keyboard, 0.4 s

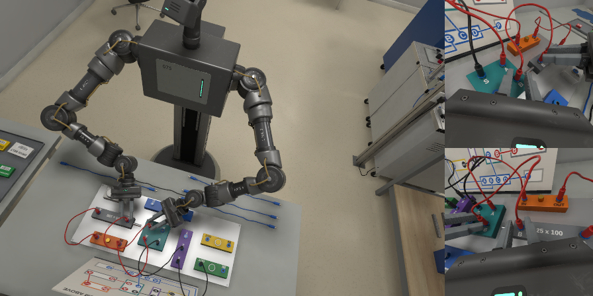R -216 1098 351, 9 52 -85, -99 1 -11, 25. L -112 1104 324, -79 47 -39, -44 0 90, 25. Base. Camera 1986, 13 83 54, 99 -16 0

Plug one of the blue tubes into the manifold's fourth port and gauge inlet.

R> d17 r18 w44 q5 z17 L> d28 r27 w32 e1 l4 x3
